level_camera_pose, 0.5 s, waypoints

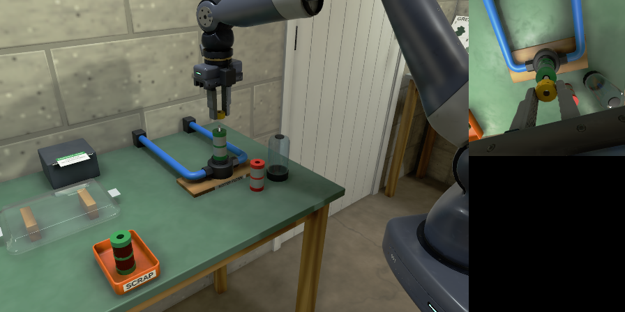R -38 320 840, 0 100 0, 75 0 66, 28. Base. Camera 1305, 0 47 89, 100 1 0
R491580460500600500575500566028 B500500500

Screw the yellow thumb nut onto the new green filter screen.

R491584460500600500575500566000
